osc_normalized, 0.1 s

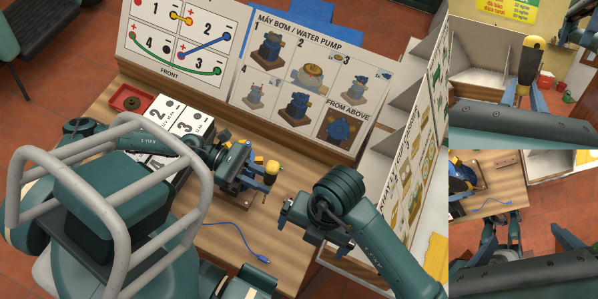R 245 -268 376, 0 0 -100, -1 -100 0, 110. L 373 -134 262, -1 -100 0, -100 1 -1, 26. Base. Camera -98 -231 1163, 48 22 -85, 47 -88 3

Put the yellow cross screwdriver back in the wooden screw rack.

[0.000, 0.000, 0.000, 0.000, 0.000, 0.000, -1.00, -0.001, -0.003, -0.005, 0.029, -0.031, -0.039, 1.00, 0.000, 0.000, 0.000]
